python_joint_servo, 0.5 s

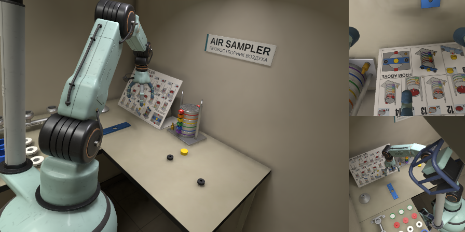R joints -25 25 84 -6 62 -17, 479 226 175, 1 -1 -100, 72 70 0, 124, tips 0 -71 147, 60 35 147, -61 35 147. Torso joints 202. Base. Camera -297 -462 586, 77 47 -43, 56 -82 10
arm.servo_j([-0.444, 0.428, 1.468, -0.097, 1.081, -0.289])
arm.gripper.move(0.124)
arm.move_thumb(0.000, -0.071, 0.147)
arm.move_index(0.060, 0.035, 0.147)
arm.move_middle(-0.061, 0.035, 0.147)
torso.move(0.202)
base.move(0.000, 0.000, 0.000)

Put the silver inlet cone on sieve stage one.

arm.servo_j([-0.469, 0.441, 1.492, -0.098, 1.045, -0.261])
arm.move_middle(-0.060, 0.035, 0.147)
